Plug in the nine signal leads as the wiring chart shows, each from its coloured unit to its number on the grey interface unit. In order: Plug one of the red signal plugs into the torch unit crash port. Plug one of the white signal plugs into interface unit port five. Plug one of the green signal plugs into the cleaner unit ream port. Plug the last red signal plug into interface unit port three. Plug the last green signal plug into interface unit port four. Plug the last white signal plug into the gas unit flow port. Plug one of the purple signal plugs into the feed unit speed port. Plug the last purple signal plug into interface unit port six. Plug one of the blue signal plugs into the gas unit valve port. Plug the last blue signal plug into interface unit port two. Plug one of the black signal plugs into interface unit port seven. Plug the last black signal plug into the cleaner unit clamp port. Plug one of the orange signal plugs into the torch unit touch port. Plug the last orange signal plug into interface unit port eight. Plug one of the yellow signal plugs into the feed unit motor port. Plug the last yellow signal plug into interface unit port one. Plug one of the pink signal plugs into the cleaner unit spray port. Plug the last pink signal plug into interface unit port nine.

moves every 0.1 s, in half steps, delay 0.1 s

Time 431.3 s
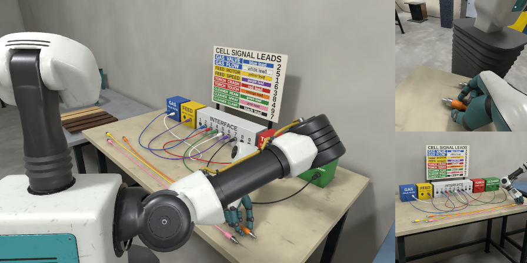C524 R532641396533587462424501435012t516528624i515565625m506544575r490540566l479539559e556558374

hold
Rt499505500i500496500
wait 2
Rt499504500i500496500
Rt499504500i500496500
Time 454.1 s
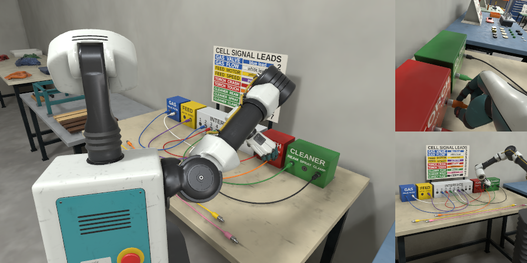C524 R571631482540587530560501420002t512536623i516559625m507545562r490543556l478542551e545544428

R504494512501514498500
R508494507503500499500
R512496502502494501500t510530486
hold
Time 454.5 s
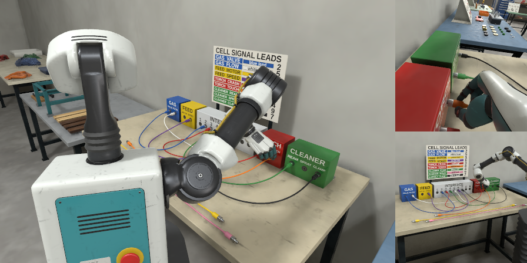C524 R572631484542587527554500416002t512536623i516559625m507545562r490543556l478542551e544545429

hold
hold
hold
R502498505501502498500
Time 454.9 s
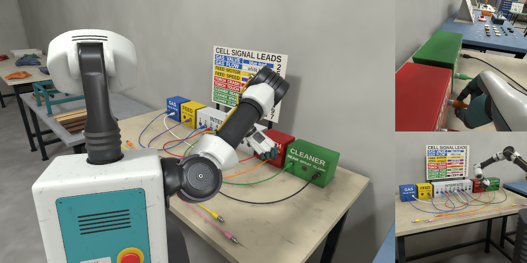C524 R572631484541587527555500416002t512536623i516559625m507545562r490543556l478542551e544545429

R500498506501506498500
R501500503503502499500
R504500499502494501500
Rt512530486i507468484
